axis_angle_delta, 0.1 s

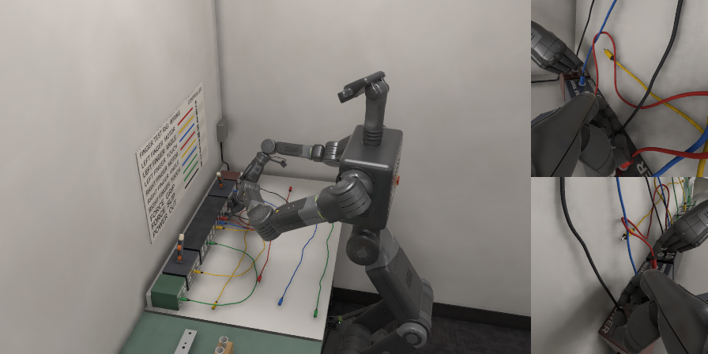R 596 -340 32, 64 -13 -76, -12 96 -26, 1, tips 18 35 106, 19 59 108, 6 43 74, -10 40 66, -22 39 60. L 568 -95 30, 59 26 -77, -11 96 24, 1, tips 18 -35 106, 18 -59 108, 6 -43 74, -10 -40 66, -22 -39 59. Base. Camera -180 1482 1296, 29 -80 -53, -94 -34 -1

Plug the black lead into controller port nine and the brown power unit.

right position: 0.0 0.1 -0.1; gripper: 0.0; thumb: 0.0 0.1 0.0; index: 0.0 -0.5 0.0; middle: 0.0 0.0 0.0; ring: 0.0 0.0 0.0; little: 0.0 0.0 0.0
left position: 0.0 0.0 0.0; gripper: 0.0; thumb: 0.0 -0.1 0.0; index: 0.1 0.5 0.0; middle: 0.0 0.0 0.0; ring: 0.0 0.0 0.0; little: 0.1 0.0 0.0
base: 0.0 0.0 0.0
